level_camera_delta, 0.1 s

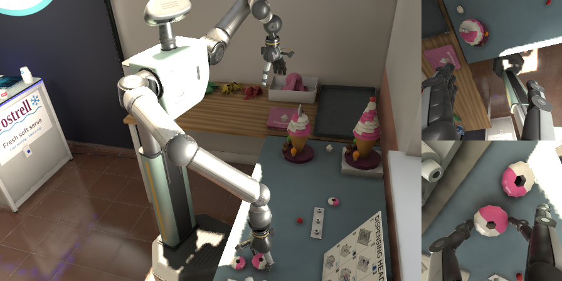R 78 1086 826, 0 100 3, -49 -3 87, 61, tips 0 -41 145, 23 86 142, 0 37 147, -23 82 143. L 213 658 1462, 0 100 0, -59 0 -81, 126, tips 0 76 145, 23 -74 147, 0 -74 147, -23 -74 147. Base. Camera 1902, -5 55 83, 100 10 0

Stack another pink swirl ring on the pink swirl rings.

R498460500500500500485t500510499i500503497m500487498r500497502 L499500500 B500500500
